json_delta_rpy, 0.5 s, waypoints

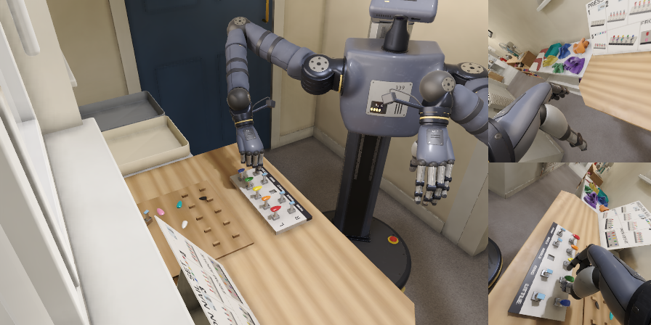R 284 -397 94, -1 0 -100, 87 49 -1, 13, tips 15 28 124, 15 67 126, 7 44 71, -10 41 64, -22 41 57. L 527 24 277, 0 0 -100, -100 0 0, 96, tips 15 12 123, 21 -106 124, 4 -106 125, -13 -107 122, -28 -104 102. Base. Camera 1306 -228 873, -79 -16 -59, -18 98 -2

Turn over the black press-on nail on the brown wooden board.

{"right": {"position": {"x": 59.1, "y": -95.5, "z": 6.4}, "rotation": {"roll": -0.8, "pitch": 0.8, "yaw": -26.7}, "thumb": {"thumb_x": -0.2, "thumb_y": 0.1, "thumb_z": 0.0}, "index": {"index_x": -0.2, "index_y": 0.1, "index_z": -0.1}, "middle": {"middle_x": 0.0, "middle_y": -0.2, "middle_z": 2.9}, "ring": {"ring_x": 0.0, "ring_y": -1.1, "ring_z": 2.4}, "little": {"little_x": 0.4, "little_y": -0.9, "little_z": 1.0}}, "left": {"position": {"x": 0.3, "y": -0.2, "z": -0.2}}}
